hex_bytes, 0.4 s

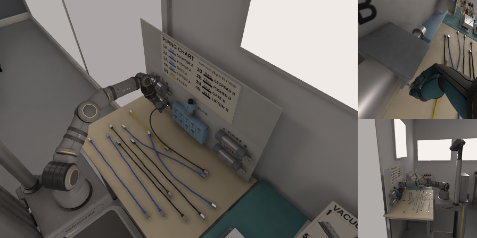R -102 968 932, -1 87 48, 54 41 -73, 8, tips 11 30 104, 16 50 105, 3 51 105. Base. Camera 1058, 0 75 66, 100 -1 0

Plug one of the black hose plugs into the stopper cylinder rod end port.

8207F6806800800800FFF800800800800800800800800800800800800
